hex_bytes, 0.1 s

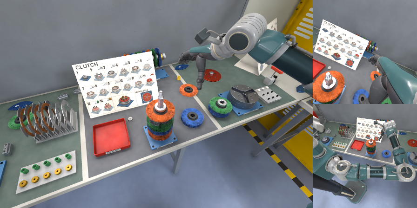R 117 336 436, -25 96 -7, -29 -1 96, 96, tips 15 -30 113, 21 123 112, 4 124 114, -13 124 110, -29 117 92. Base. Head -3 49. Camera 690, 0 75 66, 100 0 0

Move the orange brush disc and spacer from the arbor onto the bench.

9427D68637F3845810000800800800800800800800800800800800800800800800800800800800800
